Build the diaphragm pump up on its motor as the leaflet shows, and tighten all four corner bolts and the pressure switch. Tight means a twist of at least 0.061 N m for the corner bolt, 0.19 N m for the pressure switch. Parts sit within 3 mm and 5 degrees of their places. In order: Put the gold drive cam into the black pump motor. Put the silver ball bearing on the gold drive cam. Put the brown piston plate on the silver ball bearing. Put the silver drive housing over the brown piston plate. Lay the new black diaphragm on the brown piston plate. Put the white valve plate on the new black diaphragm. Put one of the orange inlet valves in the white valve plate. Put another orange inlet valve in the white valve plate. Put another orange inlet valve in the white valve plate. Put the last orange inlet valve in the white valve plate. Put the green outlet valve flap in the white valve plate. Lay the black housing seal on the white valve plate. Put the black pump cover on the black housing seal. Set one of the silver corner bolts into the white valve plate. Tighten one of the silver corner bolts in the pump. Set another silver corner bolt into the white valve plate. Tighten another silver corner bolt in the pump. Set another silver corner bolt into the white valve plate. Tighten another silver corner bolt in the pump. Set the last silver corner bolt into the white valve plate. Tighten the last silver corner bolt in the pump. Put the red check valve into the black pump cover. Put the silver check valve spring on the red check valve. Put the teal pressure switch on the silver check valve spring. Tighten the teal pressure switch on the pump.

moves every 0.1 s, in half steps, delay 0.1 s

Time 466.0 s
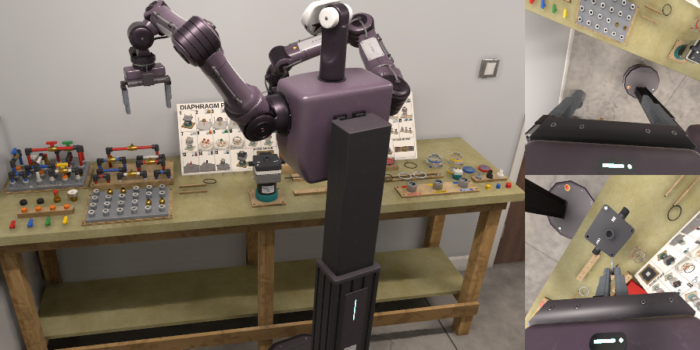C528 R515694697500600500420500560007e584597694 L417636614500600500591500540110e463569553

hold
hold
hold
R502500499
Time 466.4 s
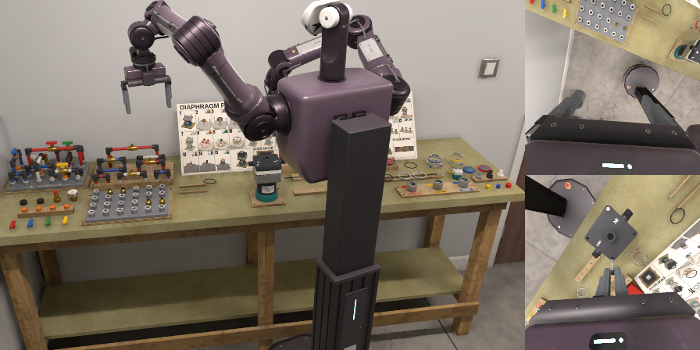C528 R515695697500600500419500559007e584597694 L417636614500600500591500540110e463569553

R499504498
R498506497
R500508497
R503510498
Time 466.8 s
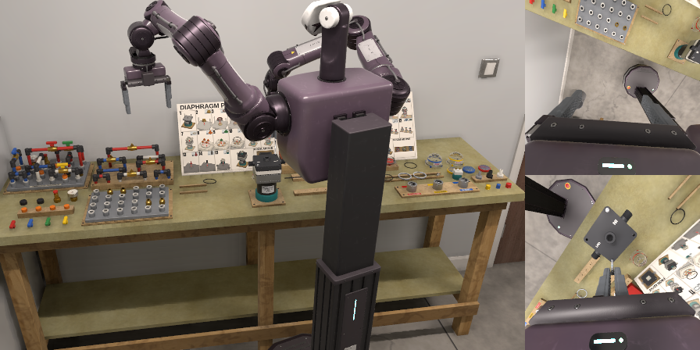C528 R514697696500600500420500559007e583598694 L417636614500600500591500540110e463569553

R504510499
R504508499
R503508498
R503510498
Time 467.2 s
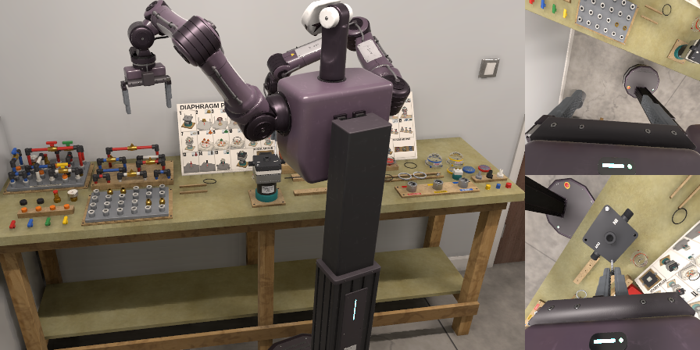C528 R514699696500600500420500559007e583599695 L417636614500600500591500540110e463569553

R503510498
R503508498
R504510499
R504510499
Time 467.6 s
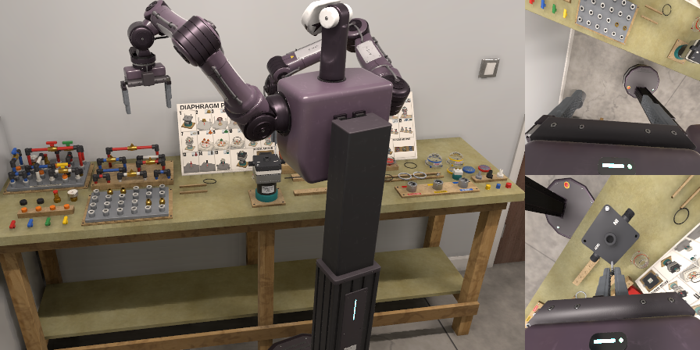C528 R514702696500600500420500559007e582601695 L417636614500600500591500540110e463569553

R503510500
R503510500
R504510499
R504508499
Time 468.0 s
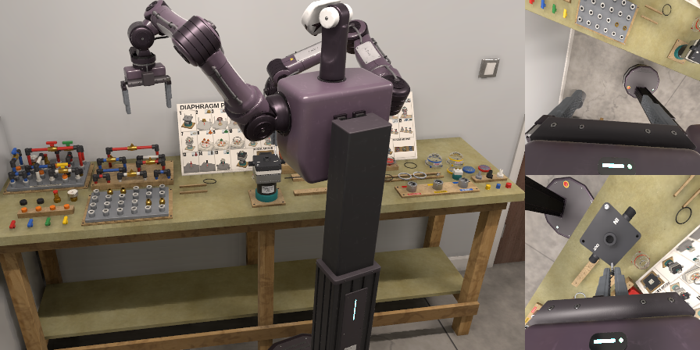C528 R514704696500600500419500559007e582602696 L417636614500600500591500540110e463569553

R504508499
R504508499
R502510499
R502510499
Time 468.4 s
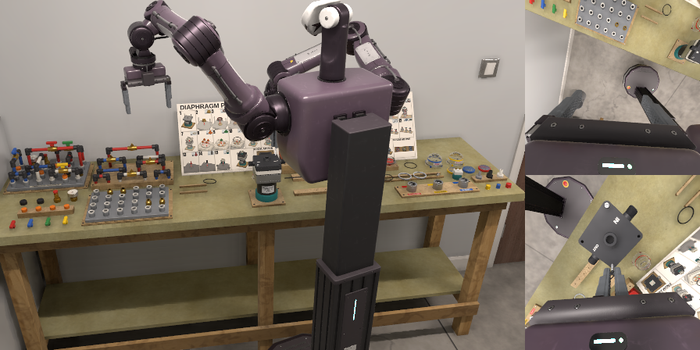C528 R514707696500600500420500559007e581603696 L417636614500600500591500540110e463569553

R503510500
R503510500
R503510498
R503510498
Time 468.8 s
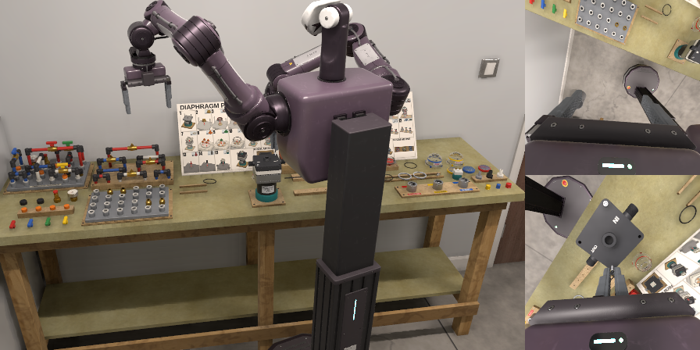C528 R514709696500600500420500559007e581605697 L417636614500600500591500540110e463569553

R503510498
R503510498
R503508498
R503508498
